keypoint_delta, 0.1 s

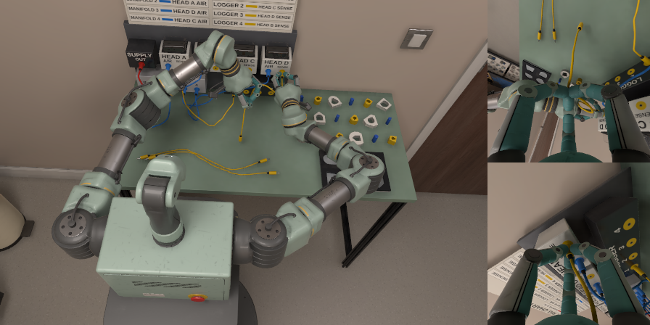R 187 988 991, -9 13 99, -86 48 -14, 5, tips 0 -9 145, 9 6 146, -10 7 146. L 67 943 829, 43 91 -1, -77 37 52, 0, tips 0 8 134, 6 -4 134, -6 -4 134. Base. Camera 2035, 4 85 53, 100 -5 0

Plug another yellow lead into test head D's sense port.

R500500507513492503486507498t499521486i472485478m529481475 L500500502492505507510496495t500483486i479513479m521512480 B500500500
